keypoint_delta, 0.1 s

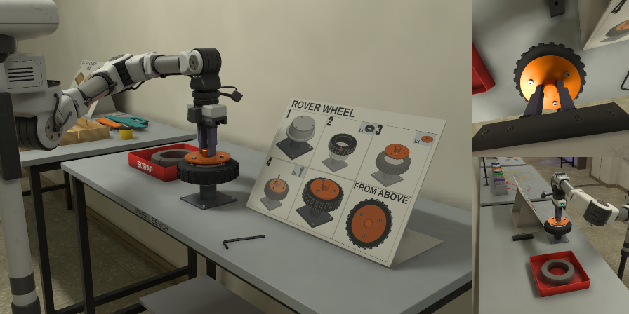R -73 303 1227, 1 100 0, 62 0 -79, 27. Base. Camera 438, 0 25 97, 100 0 0

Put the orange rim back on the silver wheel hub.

R500505500517500479484500521 B500500500
